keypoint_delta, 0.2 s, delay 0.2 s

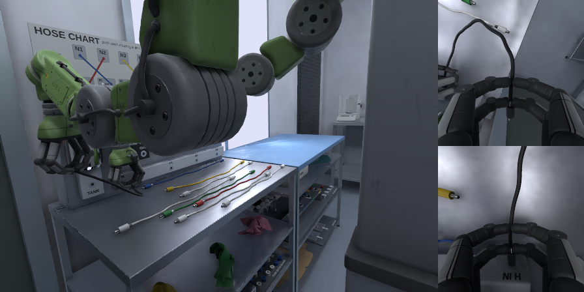R -338 274 749, 4 100 1, -64 4 -77, 0, tips 18 -8 130, 18 8 131, -18 9 130, -18 -9 130. L -392 151 543, 0 100 0, -34 0 -94, 1, tips 18 9 131, 18 -8 131, -18 -9 130, -18 9 130. Base. Camera 1163, -1 18 98, 100 5 0

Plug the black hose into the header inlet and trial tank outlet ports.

R496498505496500497501500504t500511493i500482488m500483488r500518488 L499500501503501503500501495t500494496i500510494m500509495r500492496 B500500500
